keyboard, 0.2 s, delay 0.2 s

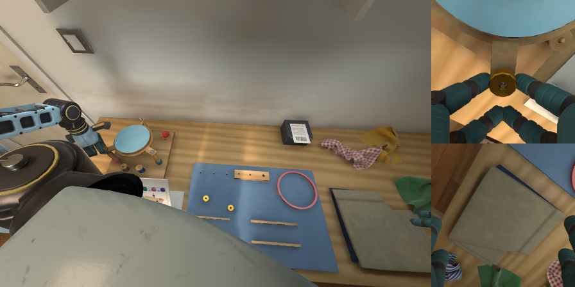R 542 438 6, 0 100 0, -52 0 85, 112, tips 19 -66 131, 19 66 131, -19 66 131, -19 -66 131. L -479 582 338, -7 100 -5, 53 0 -85, 18, tips 19 17 130, 19 -18 131, -19 -5 130, -19 5 130. Base. Head 29 57. Camera 720, 0 84 54, 100 0 0

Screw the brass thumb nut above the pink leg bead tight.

L> a2 w4 e17 x15
